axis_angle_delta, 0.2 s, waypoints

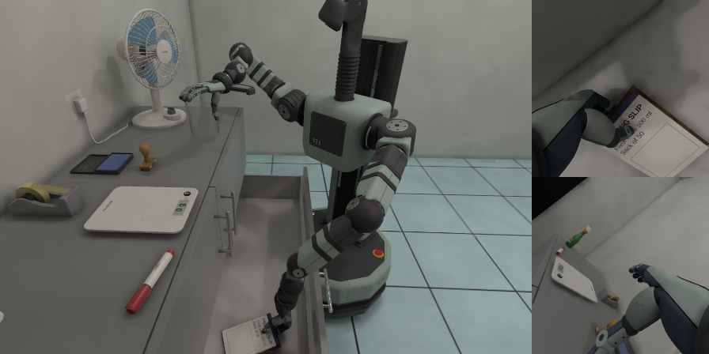R 493 -176 929, 60 19 -77, 74 22 63, 81, tips 13 -31 89, 17 110 90, 3 110 91, -11 111 88. L 558 172 338, 70 -35 -62, 55 -28 78, 8, tips 11 -29 103, 15 -50 105, 4 -49 107, -12 -51 103. Camera 921 584 1236, -56 -64 -53, -75 67 -1

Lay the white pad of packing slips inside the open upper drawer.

right position: 0.0 0.0 0.0; thumb: 0.0 0.0 -0.1; index: 0.0 0.0 0.1; middle: 0.0 0.0 0.0; ring: 0.0 0.0 0.0
left position: -0.6 0.4 -0.3; rotation: 0.45 0.89 0.00 7.8; gripper: 0.8; thumb: 0.1 -0.2 -0.1; index: -0.1 -0.1 -0.1; middle: 0.0 -0.1 -0.1; ring: 0.0 -0.1 0.0
